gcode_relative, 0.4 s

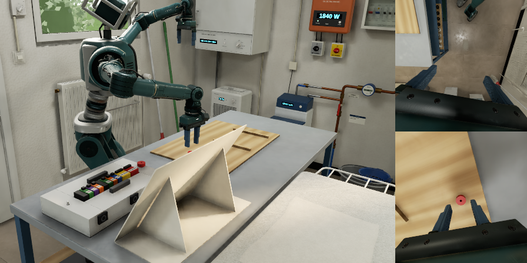R 378 -411 69, 0 0 -100, -77 -64 1, 44. L 447 343 392, 0 0 -100, -57 82 0, 110. Base. Camera 155 -1805 624, 16 93 -34, 99 -16 4

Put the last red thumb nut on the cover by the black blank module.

T1 G91 G1 X-0.5 Y1.0 Z-18.8 A0.0 B0.0 C0.8 S46.1
